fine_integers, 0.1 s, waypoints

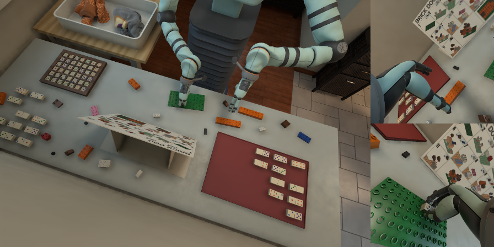R 444 -43 764, 0 -1 -100, 100 0 0, 10, tips 11 26 104, 24 46 105, 4 51 105. L 435 180 919, 0 0 -100, -100 0 0, 81, tips 13 10 103, 18 -89 104, 3 -90 105. Base. Camera 900 81 1597, -38 -8 -92, -35 93 6
44367,-4276,76368,22180,22178,-53,959,1062,2647,10432,2377,4599,10464,358,5134,10496,43483,18007,91868,22198,-22197,-5,8060,1269,1033,10331,1783,-8904,10426,342,-8953,10525,0,0,0

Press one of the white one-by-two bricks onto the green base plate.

44377,-4281,76234,22245,22171,-17,0,1701,5340,9235,1679,3154,9744,368,4280,10131,43443,17951,91837,22207,-22206,-3,8060,1269,1033,10331,1783,-8904,10426,342,-8953,10525,54,-98,0
